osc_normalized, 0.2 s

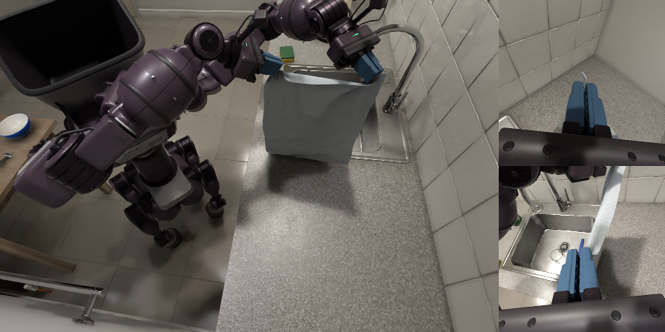R 525 356 1346, 36 79 -49, 90 -44 -5, 2. L 690 502 1351, 94 -8 -32, -9 -100 0, 2. Camera 937 12 1749, -46 28 -84, 59 81 -6

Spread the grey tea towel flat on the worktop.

[0.138, -0.142, -0.168, -0.024, 0.070, -0.185, 0.90, 0.132, -0.142, -0.174, 0.012, 0.083, -0.014, 0.97]
